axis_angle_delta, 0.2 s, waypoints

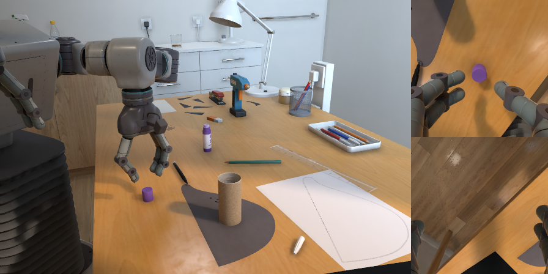R 597 -277 233, 0 0 -100, 0 100 0, 126, tips 0 -75 146, 12 74 147, -12 74 147. L 660 -22 71, 0 -1 -100, -37 -93 1, 34, tips 0 26 146, 12 -25 147, -12 -25 147. Camera 1086 -519 390, -46 81 -36, 88 48 -3

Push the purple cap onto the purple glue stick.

right position: 0.0 0.0 0.0; rotation: -0.90 0.40 -0.19 0.3
left position: 0.0 0.0 -0.4; rotation: 0.19 -0.98 0.04 0.8; gripper: 2.9; thumb: 0.0 -0.2 0.0; index: 0.0 0.2 0.0; middle: 0.0 0.2 0.0
